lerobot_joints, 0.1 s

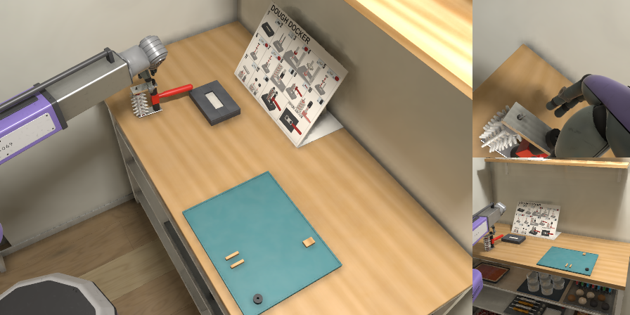R joints 2 91 191 36 -80 -77, 747 81 138, 1 0 -100, 33 94 0, 64, tips 15 7 122, 24 86 123, 6 86 123, -8 31 78, -18 33 70. Torso joints 708. Base. Camera 133 -940 1172, 45 44 -78, 70 -71 0
{"j1.pos": 2.5, "j2.pos": 91.0, "j3.pos": 190.9, "j4.pos": 35.7, "j5.pos": -80.1, "j6.pos": -76.5, "grip.pos": 68, "thumb_x.pos": 15.2, "thumb_y.pos": 7.4, "thumb_z.pos": 122.0, "index_x.pos": 23.7, "index_y.pos": 86.5, "index_z.pos": 123.0, "middle_x.pos": 6.1, "middle_y.pos": 85.7, "middle_z.pos": 123.1, "ring_x.pos": -8.3, "ring_y.pos": 31.0, "ring_z.pos": 77.6, "little_x.pos": -17.8, "little_y.pos": 32.6, "little_z.pos": 70.4, "t1.pos": 708.1, "forward.pos": 0.0, "left.pos": 0.0, "turn_left.pos": 0.0}

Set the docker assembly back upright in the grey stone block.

{"j1.pos": 2.5, "j2.pos": 90.7, "j3.pos": 190.4, "j4.pos": 35.7, "j5.pos": -79.8, "j6.pos": -76.7, "grip.pos": 62, "thumb_x.pos": 15.2, "thumb_y.pos": 9.2, "thumb_z.pos": 122.0, "index_x.pos": 23.7, "index_y.pos": 84.1, "index_z.pos": 123.0, "middle_x.pos": 6.1, "middle_y.pos": 82.7, "middle_z.pos": 123.1, "ring_x.pos": -8.3, "ring_y.pos": 31.0, "ring_z.pos": 77.6, "little_x.pos": -17.8, "little_y.pos": 32.1, "little_z.pos": 69.9, "t1.pos": 708.2, "forward.pos": -0.2, "left.pos": 0.0, "turn_left.pos": 0.0}
